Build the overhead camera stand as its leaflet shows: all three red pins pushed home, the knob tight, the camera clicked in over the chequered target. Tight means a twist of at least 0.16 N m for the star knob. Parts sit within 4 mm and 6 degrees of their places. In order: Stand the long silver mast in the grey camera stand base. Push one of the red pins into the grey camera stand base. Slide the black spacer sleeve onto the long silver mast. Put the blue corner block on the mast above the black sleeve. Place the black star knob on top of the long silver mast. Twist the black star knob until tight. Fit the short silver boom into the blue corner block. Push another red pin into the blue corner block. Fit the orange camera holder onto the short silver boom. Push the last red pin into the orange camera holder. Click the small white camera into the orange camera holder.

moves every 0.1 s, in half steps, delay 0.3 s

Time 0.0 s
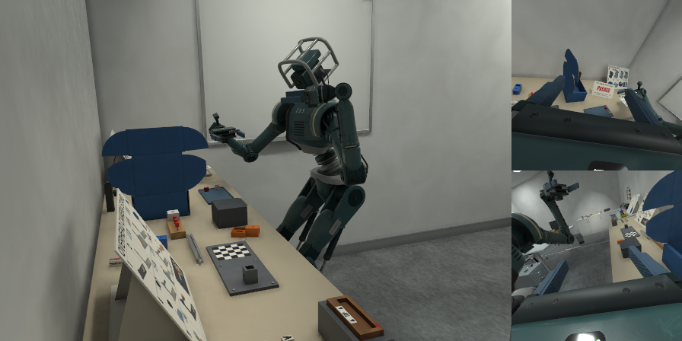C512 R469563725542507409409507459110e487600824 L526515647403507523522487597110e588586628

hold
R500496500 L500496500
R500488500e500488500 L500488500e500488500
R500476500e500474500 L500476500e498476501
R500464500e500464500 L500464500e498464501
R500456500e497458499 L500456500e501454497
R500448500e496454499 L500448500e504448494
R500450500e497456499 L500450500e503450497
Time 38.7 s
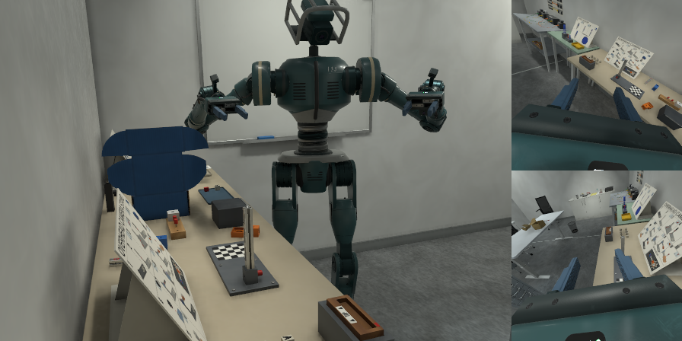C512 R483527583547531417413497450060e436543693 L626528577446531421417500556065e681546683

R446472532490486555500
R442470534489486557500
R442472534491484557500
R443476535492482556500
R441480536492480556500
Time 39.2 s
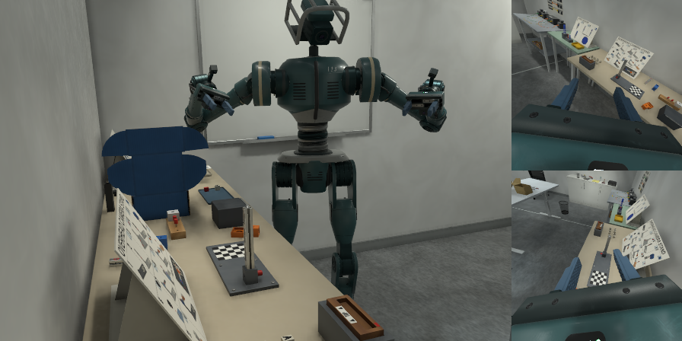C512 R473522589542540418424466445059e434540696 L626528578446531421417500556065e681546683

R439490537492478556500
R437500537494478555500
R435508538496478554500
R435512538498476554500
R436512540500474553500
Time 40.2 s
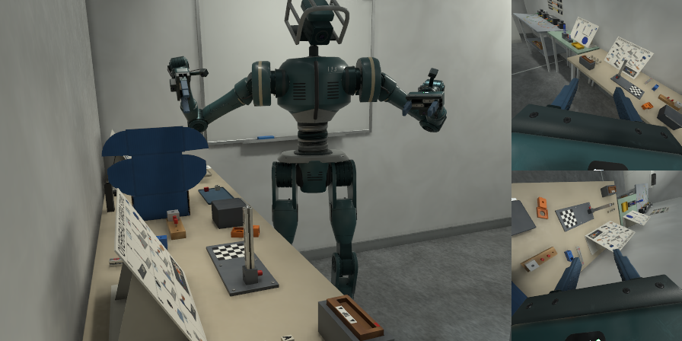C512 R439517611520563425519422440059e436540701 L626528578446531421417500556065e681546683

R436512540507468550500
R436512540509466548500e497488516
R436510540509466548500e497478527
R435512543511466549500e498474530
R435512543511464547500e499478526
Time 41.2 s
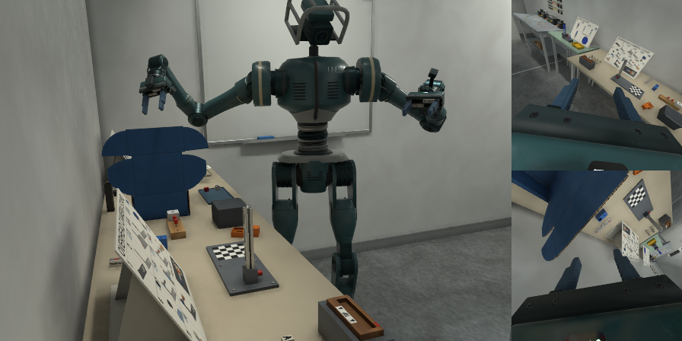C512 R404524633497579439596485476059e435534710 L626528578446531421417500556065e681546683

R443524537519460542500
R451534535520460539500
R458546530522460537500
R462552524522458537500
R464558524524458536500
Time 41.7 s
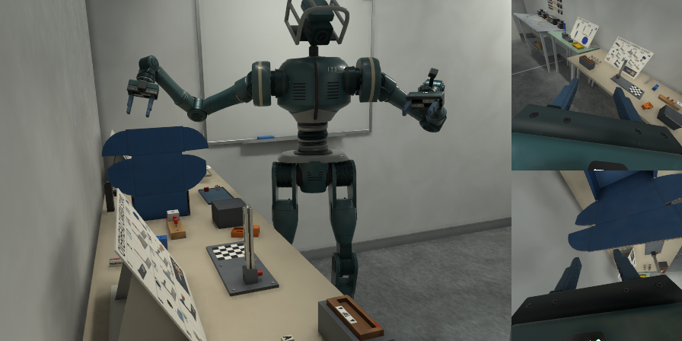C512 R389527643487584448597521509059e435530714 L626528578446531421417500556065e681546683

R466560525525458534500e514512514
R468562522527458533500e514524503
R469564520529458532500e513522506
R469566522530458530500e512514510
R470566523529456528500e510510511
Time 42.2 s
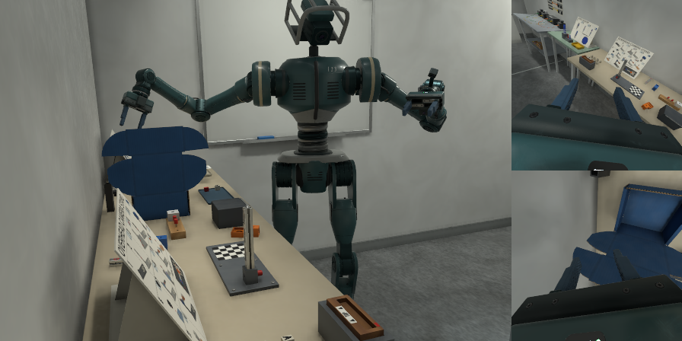C512 R378540650476588459574544550059e438531718 L626528578447531421417500556065e681546683

R471564521531456527500e510516503
R471566521532458525500e510518499
R471564519532458525500e507508502
R469564522533458522500
R472562523535458521500
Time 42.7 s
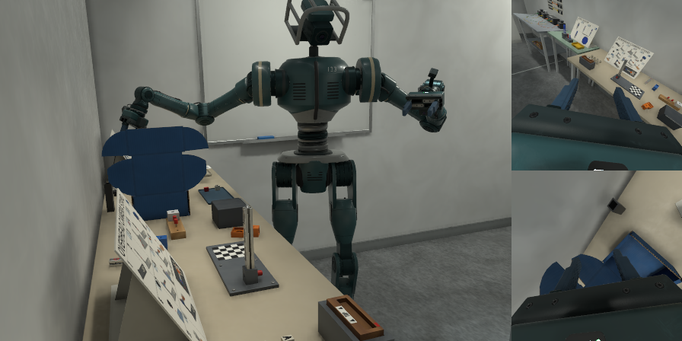C512 R368559657464589472530539587059e441536720 L626528578447531421417500556065e681546683

R473558518533460520500
R476552515527468516500
R479548512521474512500
R480540505513486506500
R485534499505496502500
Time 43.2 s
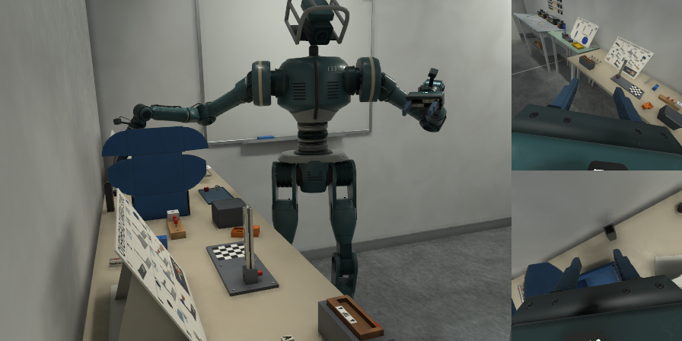C512 R360576662455588484487512599059e442535721 L626528578447531421417500556065e681546683

R490522495
R495512498
R497504499
hold
hold
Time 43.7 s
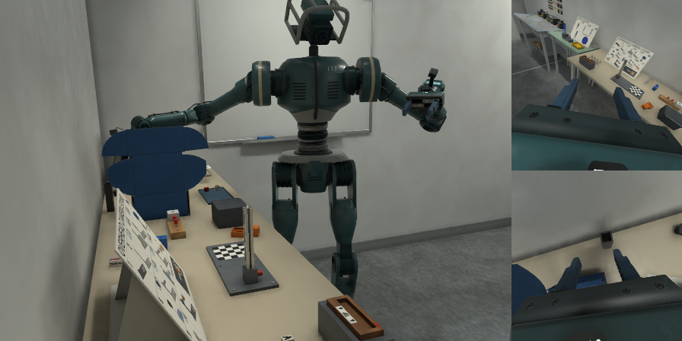C512 R355587663452587488475500597059e440535718 L626528578447531421417500556065e681546683

R500502500
R500502500500498500500
R500500500
hold
R496500501
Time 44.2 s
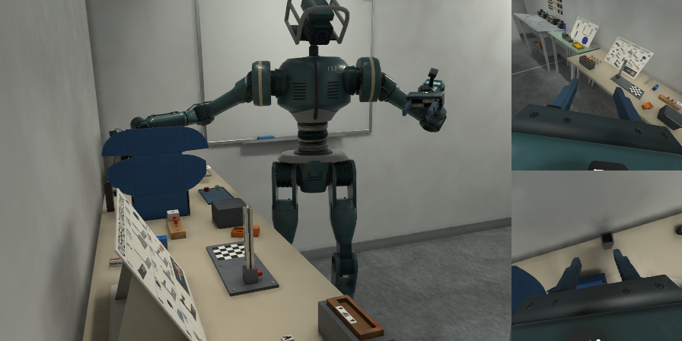C512 R355587663452587488475500597059e440535718 L626528578447531421417500556065e681546683

R480508509500502500500
R462516518500504500500
R461516520500506500500
R469512515
R482508509
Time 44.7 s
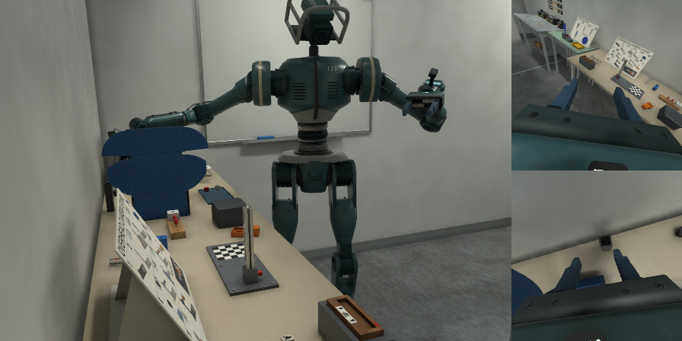C512 R352588664452587488476500597059e439535717 L626528578447531421417500556065e681546683

R489504506
R495502504
hold
hold
R495518498501502502500
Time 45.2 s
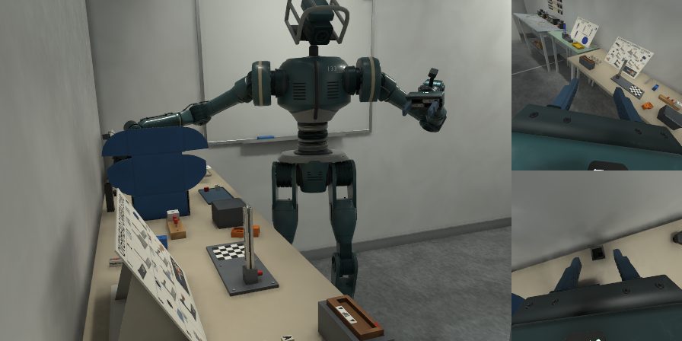C512 R346591668451587489478500597059e437534713 L626528578447531421417500556065e681546683

R489538498
R487546498
R489546498
R490542497
R490536497
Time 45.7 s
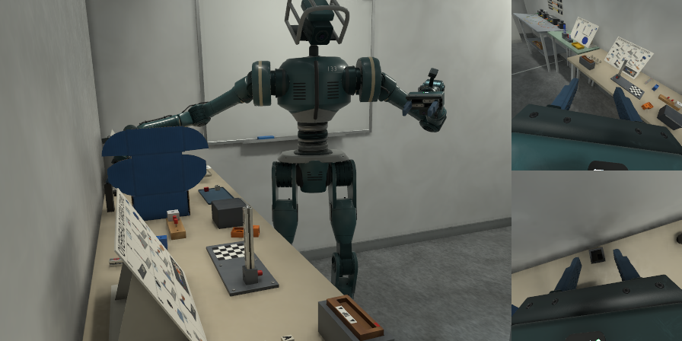C512 R345595667451586489479500598059e436535710 L626528578447531421417500556065e681546683

R494522500
hold
hold
R502500499500500500460
R500500500502500499460
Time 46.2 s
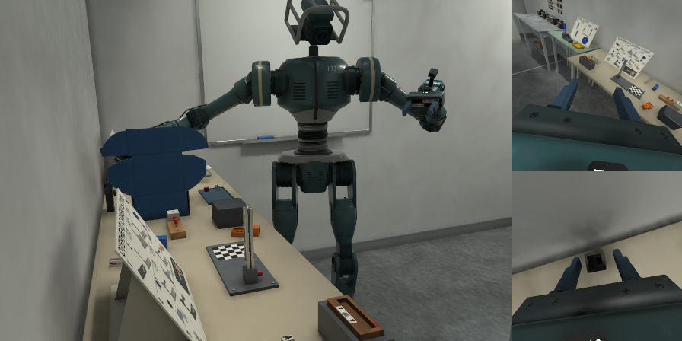C512 R342605667451586489479500598059e435538703 L626528578447531421417500556065e681546683

R500500500502500499462
R500500500500500500500
hold
R500500500
hold
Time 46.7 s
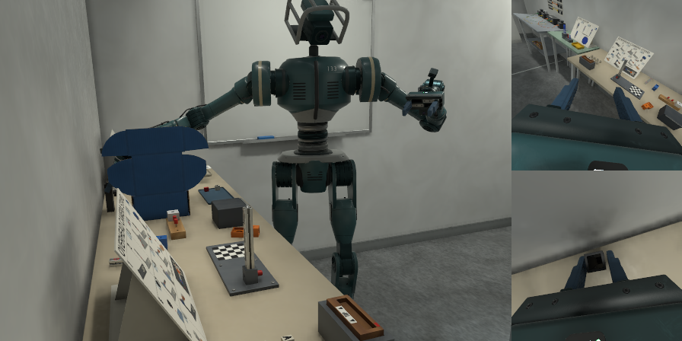C512 R342605667451586490479499598032e435538703 L626528578447531421417500556065e681546683

hold
R500496500
R505478502
R510460505
R520450514
R525444523
R519434542
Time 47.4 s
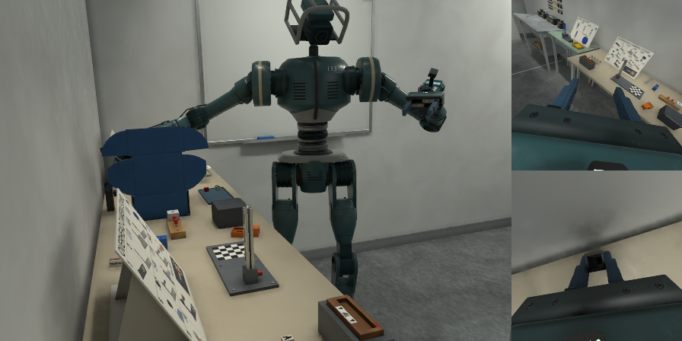C512 R342603667451586490479499598027e435538705 L626528577447531421417500556065e681546683

R508428559
R503428563
R501434557e519504529
R501448544e517512517
R501468532500502500500
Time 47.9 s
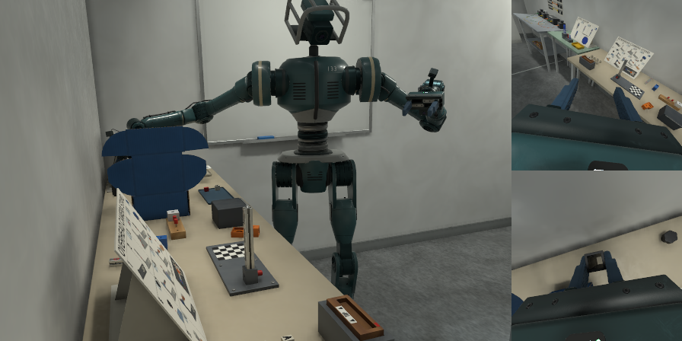C512 R347587676451586490478499598027e439533719 L626528578447531421417500556065e681546683

R500484517
R500496506
hold
hold
R501524491500498500500
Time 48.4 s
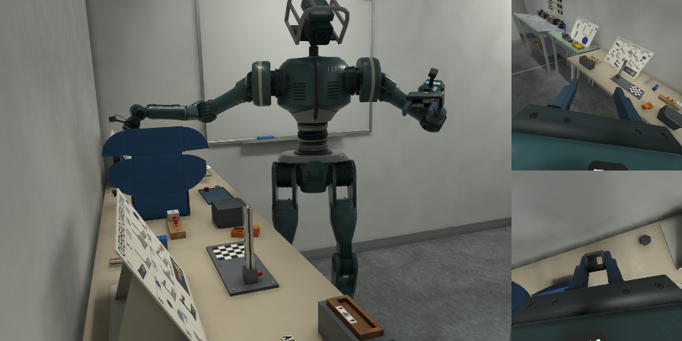C512 R348575686451586490479500598027e443533725 L626528578447531421417500556065e681546683

R500552483501498497500
R499576475501496496500
R502586470501496496500
R503580478
R502564487499498498500
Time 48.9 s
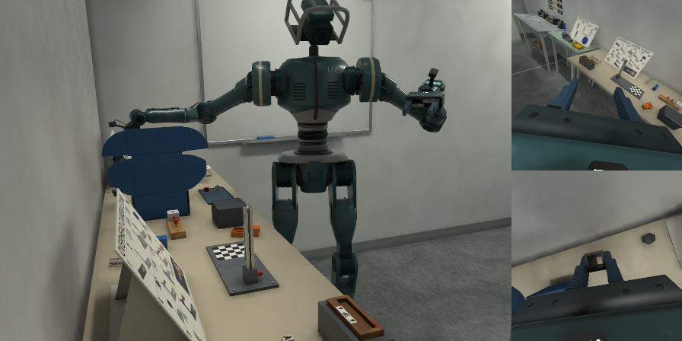C512 R347582684452587490478499598027e442534723 L626528578447531421417500556065e681546683

R502550495
R501540497
R502534499
R500528500
R500516500
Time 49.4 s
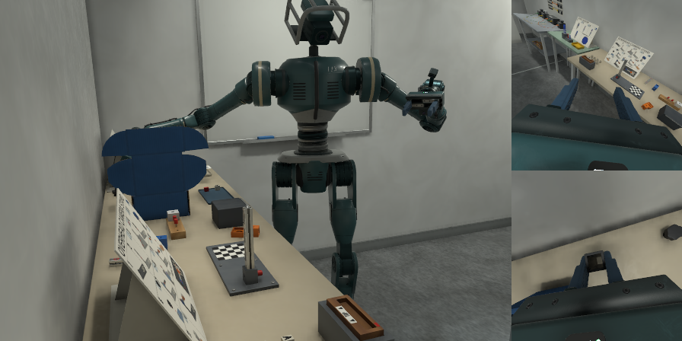C512 R348601680454588489476500597027e441540716 L626528578447531421417500556065e681546683

R500506500
hold
hold
R500504500499500498532
hold
hold
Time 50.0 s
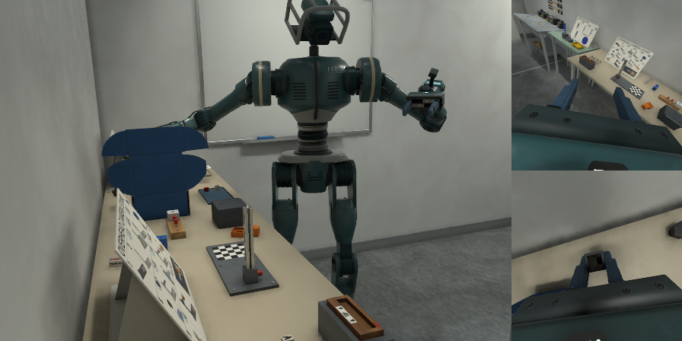C512 R348605680454588489476500597027e441541714 L626528578446531421417500556065e681546683

hold
hold
hold
R503488501
R508468504
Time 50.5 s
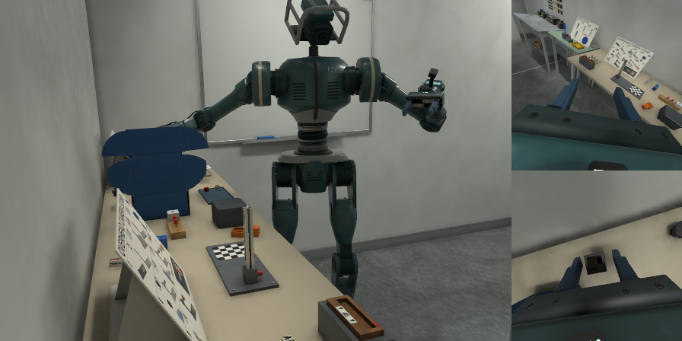C512 R348605680454588489476500597059e441542714 L626528578447531421417500556065e681546683

R510450505
R512438504
R510434503
R507430502
R504436501
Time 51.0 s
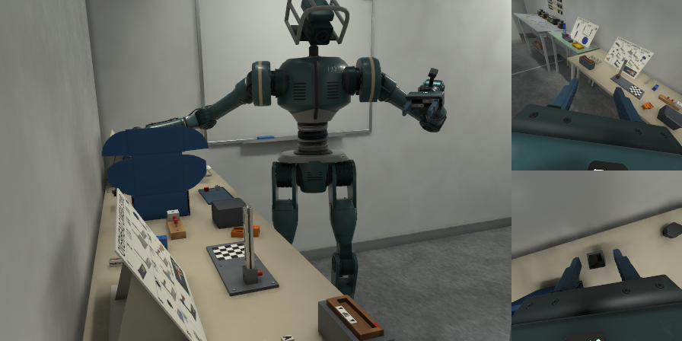C512 R349598680454588488476500597059e442540718 L626528578447531421417500556065e681546683

R502448499
R498468501
R498488501
hold
hold
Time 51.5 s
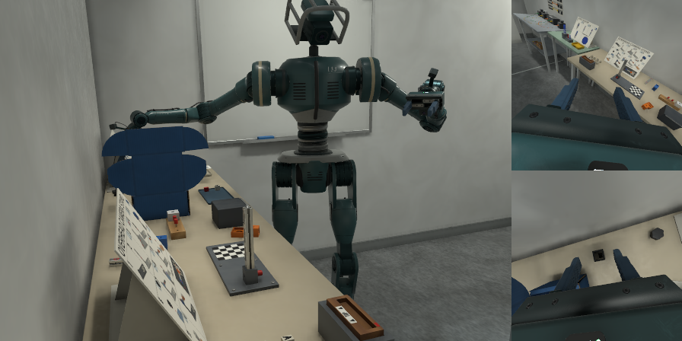C512 R351581681454588488476500597059e442534723 L626528578447531421417500556065e681546683

B501501495
B503504481
B505508463
B507511449
B508512442
B507512443
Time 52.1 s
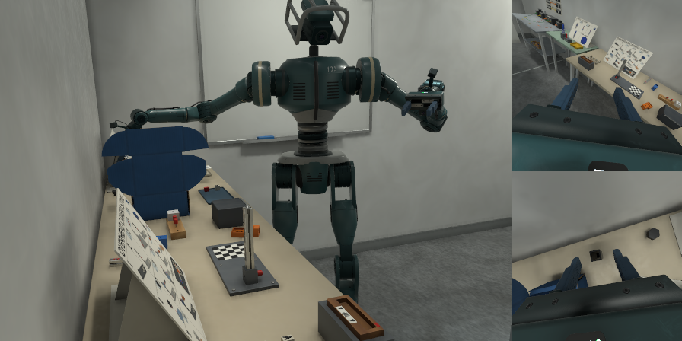C512 R351581685454588489478500598059e443534725 L624528576445531423419500558065e681546680

B506510453
B504506470
B502502487
B504501486
B509501471
